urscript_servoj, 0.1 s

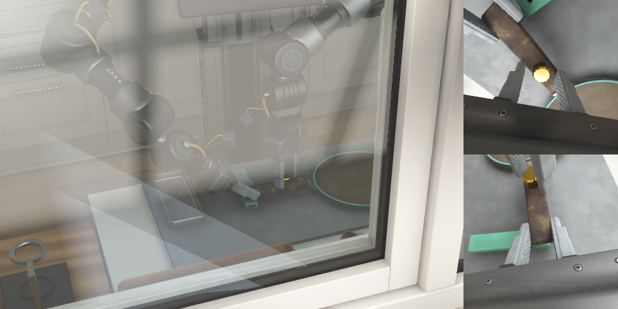R joints 75 31 -113 80 -22 28 50, 537 -90 59, -9 76 -64, 99 13 0, 29. L joints 88 -7 -115 71 -66 5 36, 529 -11 75, 1 0 -100, -72 69 0, 42. Torso joints 755. Camera 1884 -330 1003, -84 13 -53, 17 98 -4
servoj([1.3135, 0.5361, -1.9739, 1.4011, -0.3760, 0.4888, 0.8666]) # right
rq_move(188) # right
servoj([1.5303, -0.1170, -2.0080, 1.2397, -1.1471, 0.0924, 0.6230]) # left
rq_move(157) # left
set_torso([0.755])

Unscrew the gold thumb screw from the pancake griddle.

rq_move(254) # right
servoj([1.5297, -0.1156, -2.0059, 1.2484, -1.1483, 0.0880, 0.6289]) # left
rq_move(179) # left
